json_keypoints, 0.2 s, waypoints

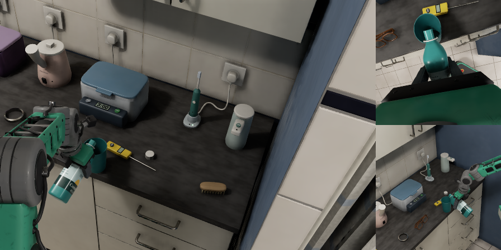R 243 449 100, 13 21 -97, 66 -74 -7, 50. Camera 144 -296 1026, 36 61 -70, 91 -41 11
{"arm": {"points": [227.6, 423.6, 216.6, 219.9, 475.1, 103.0, 266.3, 423.1, 97.8]}}

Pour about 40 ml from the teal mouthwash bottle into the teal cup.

{"arm": {"points": [225.1, 424.4, 217.1, 218.6, 471.2, 102.7, 258.6, 426.8, 98.0]}}
